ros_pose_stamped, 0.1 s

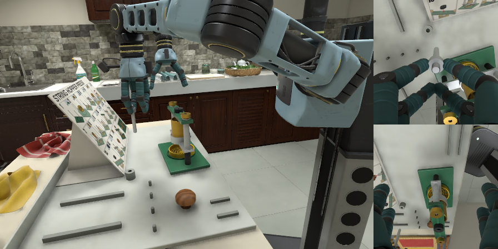R 528 -70 241, -10 24 -97, -92 -38 0, 112, tips 18 -66 131, 19 66 131, -19 66 131, -19 -66 131. L 539 209 224, 0 0 -100, 14 -99 0, 14, tips 19 15 131, 19 -15 131, -19 -7 131, -19 4 131. Base. Camera 295 754 377, 19 -92 -34, -98 -18 -4
right_pose: {position: {x: 0.5277, y: -0.0703, z: 0.2406}, orientation: {x: -0.825, y: 0.550, z: 0.109, w: 0.073}}
right_gripper: {position: 0.1117}
right_thumb: {thumb_x: 0.0181, thumb_y: -0.0663, thumb_z: 0.1311}
right_index: {index_x: 0.0186, index_y: 0.0659, index_z: 0.1310}
right_middle: {middle_x: -0.0186, middle_y: 0.0660, middle_z: 0.1309}
right_ring: {ring_x: -0.0186, ring_y: -0.0660, ring_z: 0.1308}
left_pose: {position: {x: 0.5391, y: 0.2087, z: 0.2241}, orientation: {x: -0.998, y: -0.068, z: 0.000, w: 0.001}}
left_gripper: {position: 0.0140}
left_thumb: {thumb_x: 0.0190, thumb_y: 0.0152, thumb_z: 0.1306}
left_index: {index_x: 0.0186, index_y: -0.0149, index_z: 0.1310}
left_middle: {middle_x: -0.0186, middle_y: -0.0066, middle_z: 0.1306}
left_ring: {ring_x: -0.0186, ring_y: 0.0040, ring_z: 0.1307}
base: {forward: 0.0000, left: 0.0000, turn_left: 0.000}

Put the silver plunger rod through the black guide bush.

right_pose: {position: {x: 0.5276, y: -0.0705, z: 0.2407}, orientation: {x: -0.825, y: 0.550, z: 0.108, w: 0.073}}
right_thumb: {thumb_x: 0.0181, thumb_y: -0.0662, thumb_z: 0.1311}
right_index: {index_x: 0.0186, index_y: 0.0658, index_z: 0.1310}
right_middle: {middle_x: -0.0186, middle_y: 0.0656, middle_z: 0.1310}
right_ring: {ring_x: -0.0186, ring_y: -0.0656, ring_z: 0.1309}
left_pose: {position: {x: 0.5201, y: 0.1869, z: 0.2557}, orientation: {x: -0.998, y: -0.069, z: 0.002, w: 0.001}}
left_gripper: {position: 0.0000}
left_thumb: {thumb_x: 0.0190, thumb_y: 0.0036, thumb_z: 0.1261}
left_index: {index_x: 0.0186, index_y: 0.0045, index_z: 0.1228}
left_middle: {middle_x: -0.0186, middle_y: 0.0116, middle_z: 0.1211}
left_ring: {ring_x: -0.0186, ring_y: -0.0137, ring_z: 0.1211}
